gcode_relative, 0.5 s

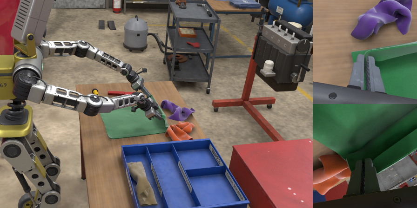R 716 -47 81, 67 19 -71, 6 95 31, 3. L 707 216 84, 66 -21 -72, -31 -95 0, 5. Base. Camera 225 -1705 1130, 24 84 -49, 97 -23 7

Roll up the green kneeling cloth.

T1 G91 G1 X8.2 Y1.6 Z-19.0 A-0.3 B-2.5 C-0.4 S0.0
T2 G91 G1 X3.4 Y2.9 Z-19.8 A-0.2 B-1.1 C1.3 S6.9
